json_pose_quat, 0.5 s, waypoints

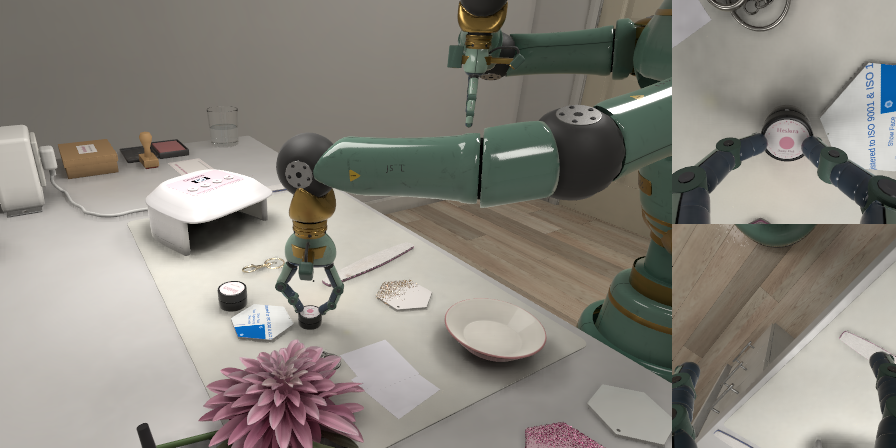R 359 18 195, 0 0 -100, 0 100 0, 83, tips 0 -50 96, 0 49 97. L 518 342 24, -1 1 -100, 99 16 -1, 17, tips 0 14 94, 0 -13 95. Camera 380 802 350, 21 -89 -41, -97 -24 2
{"right": {"position": [0.359, 0.018, 0.195], "rotation": [0.002, 0.000, -1.000, 0.001], "gripper": 0.083, "thumb": [0.000, -0.050, 0.096], "index": [0.000, 0.049, 0.097]}, "left": {"position": [0.518, 0.342, 0.024], "rotation": [0.006, -0.650, -0.760, 0.001], "gripper": 0.017, "thumb": [0.000, 0.014, 0.094], "index": [0.000, -0.013, 0.095]}}

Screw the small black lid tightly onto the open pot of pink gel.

{"right": {"position": [0.357, 0.018, 0.196], "rotation": [0.001, 0.001, -1.000, 0.001]}, "left": {"position": [0.516, 0.342, 0.022], "rotation": [0.008, -0.652, -0.758, 0.002], "gripper": 0.037, "thumb": [0.000, 0.025, 0.097], "index": [0.000, -0.024, 0.097]}}
